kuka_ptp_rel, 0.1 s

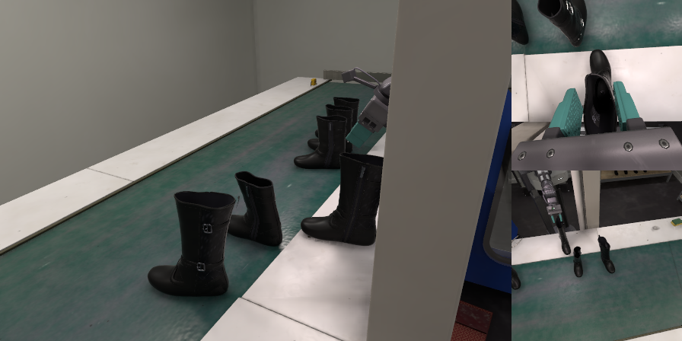R joints 14 47 56 -4 -57 5, 631 -159 294, 51 -19 -84, -31 -95 2, 42. Torso joints 797. Base. Camera 749 682 596, 14 -90 -42, -99 -12 -6

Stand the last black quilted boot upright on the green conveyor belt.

PTP_REL {A1 0.49, A2 -3.9, A3 -4.0, A4 -0.39, A5 0.43, A6 0.15}
